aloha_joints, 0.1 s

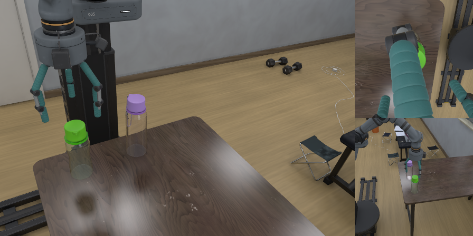R joints 8 19 45 83 -16 60 1, 602 -220 221, 1 0 -100, -70 -72 -1, 120. Torso joints 880. Camera 1232 -327 642, -68 45 -58, 51 86 8
[0.138, 0.337, 0.790, 1.454, -0.276, 1.043, 0.014, 0.94, 0.880]

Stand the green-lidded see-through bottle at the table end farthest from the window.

[0.147, 0.326, 0.776, 1.436, -0.291, 1.090, 0.003, 0.94, 0.880]
